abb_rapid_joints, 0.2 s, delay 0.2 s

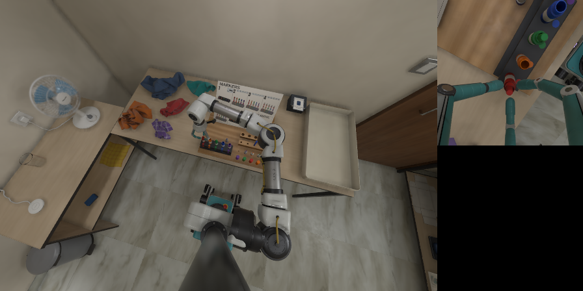R joints 101 -7 -94 72 -84 88 77, 466 233 119, 0 0 -100, -100 -3 0, 24, tips 0 -19 199, 16 9 199, -16 10 199. Torso joints 280. Base. Camera 115 15 998, 34 11 -93, 29 -96 0
MoveAbsJ [101.1,-7.1,-93.6,71.8,-83.5,87.6,76.7], vmax, fine, tool0;
g_MoveTo 24.4;
Set_thumb [0.0,-18.6,198.9];
Set_index [16.1,9.4,199.1];
Set_middle [-16.0,9.6,199.0];
Set_torso [279.7];
Set_base [0.0,0.0,0.0];

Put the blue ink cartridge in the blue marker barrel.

MoveAbsJ [102.8,-5.4,-92.2,73.0,-82.3,89.2,76.4], vmax, fine, tool0;
g_MoveTo 25.6;
Set_thumb [0.0,-19.5,199.8];
Set_index [16.5,10.0,199.1];
Set_middle [-16.0,9.6,198.9];
Set_base [0.0,0.1,0.0];
